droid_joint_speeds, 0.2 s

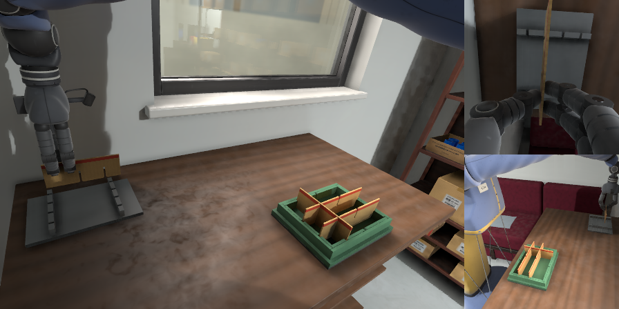R joints 111 -17 -123 55 -68 38 -15, 869 288 123, 0 0 -100, -100 3 0, 0, tips 0 -10 177, 15 11 178, -15 10 178. Torso joints 631. Camera 264 282 447, 70 -54 -46, -56 -82 11

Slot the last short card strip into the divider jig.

[0.01, 0.00, 0.01, 0.01, 0.00, 0.00, 0.00, 1.00, 0.000, 0.000, 0.000, 0.000, 0.000, 0.000, 0.000, 0.000, 0.000, 0.000]
